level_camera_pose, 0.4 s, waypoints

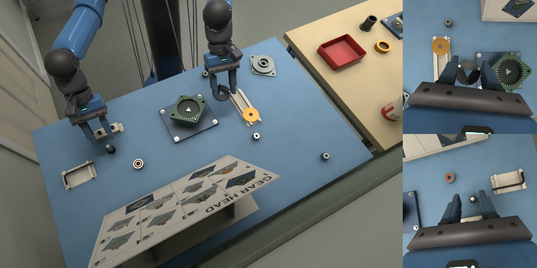R -270 667 276, 25 82 -52, -91 0 -42, 40. L 93 646 432, 16 83 -53, -96 1 -28, 49. Base. Camera 763, 3 92 40, 100 -3 0
R433667319525582448409500458040 L523661358516583447404501472049 B500500500

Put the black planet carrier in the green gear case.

L503659348502583445400500496039
